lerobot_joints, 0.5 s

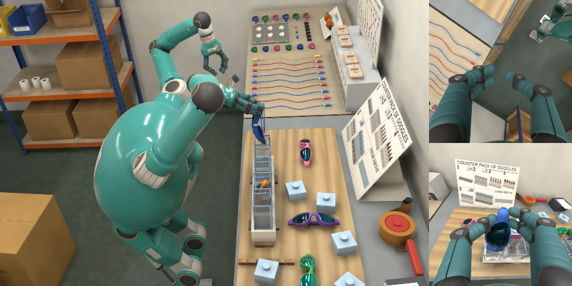R joints 163 37 -87 125 78 -100 -157, 411 34 327, 91 -6 -41, 1 -99 17, 17, tips 0 -14 145, 12 21 146, -12 18 146. L joints 125 140 -58 130 -53 111 -122, 228 422 269, 18 0 -98, -85 -50 -16, 16, tips 0 17 145, 12 -16 146, -12 -16 147. Torso joints 410. Base. Camera 465 -1329 1220, -13 79 -60, 99 9 -11
{"right_j1.pos": 163.0, "right_j2.pos": 36.7, "right_j3.pos": -86.7, "right_j4.pos": 124.9, "right_j5.pos": 78.3, "right_j6.pos": -99.6, "right_j7.pos": -157.3, "right_grip.pos": 13, "right_thumb_x.pos": 0.0, "right_thumb_y.pos": -14.3, "right_thumb_z.pos": 144.5, "right_index_x.pos": 11.5, "right_index_y.pos": 20.5, "right_index_z.pos": 145.7, "right_middle_x.pos": -11.5, "right_middle_y.pos": 18.1, "right_middle_z.pos": 146.4, "left_j1.pos": 125.4, "left_j2.pos": 139.6, "left_j3.pos": -57.9, "left_j4.pos": 130.3, "left_j5.pos": -53.1, "left_j6.pos": 110.9, "left_j7.pos": -122.1, "left_grip.pos": 13, "left_thumb_x.pos": 0.0, "left_thumb_y.pos": 17.1, "left_thumb_z.pos": 145.0, "left_index_x.pos": 11.5, "left_index_y.pos": -16.5, "left_index_z.pos": 146.2, "left_middle_x.pos": -11.5, "left_middle_y.pos": -16.3, "left_middle_z.pos": 146.5, "t1.pos": 409.8, "forward.pos": 0.0, "left.pos": 0.0, "turn_left.pos": 0.0}

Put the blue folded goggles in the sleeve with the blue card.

{"right_j1.pos": 157.1, "right_j2.pos": 29.5, "right_j3.pos": -94.0, "right_j4.pos": 131.1, "right_j5.pos": 69.5, "right_j6.pos": -100.0, "right_j7.pos": -141.9, "right_grip.pos": 1, "right_thumb_x.pos": 0.0, "right_thumb_y.pos": 3.5, "right_thumb_z.pos": 136.4, "right_index_x.pos": 11.5, "right_index_y.pos": 13.1, "right_index_z.pos": 143.8, "right_middle_x.pos": -11.5, "right_middle_y.pos": -6.0, "right_middle_z.pos": 135.4, "left_j1.pos": 125.4, "left_j2.pos": 139.6, "left_j3.pos": -57.9, "left_j4.pos": 130.3, "left_j5.pos": -53.1, "left_j6.pos": 110.9, "left_j7.pos": -122.1, "left_grip.pos": 13, "left_thumb_x.pos": 0.0, "left_thumb_y.pos": 17.2, "left_thumb_z.pos": 145.0, "left_index_x.pos": 11.5, "left_index_y.pos": -15.8, "left_index_z.pos": 146.2, "left_middle_x.pos": -11.5, "left_middle_y.pos": -16.0, "left_middle_z.pos": 146.5, "t1.pos": 409.7, "forward.pos": -0.1, "left.pos": 0.2, "turn_left.pos": 0.0}
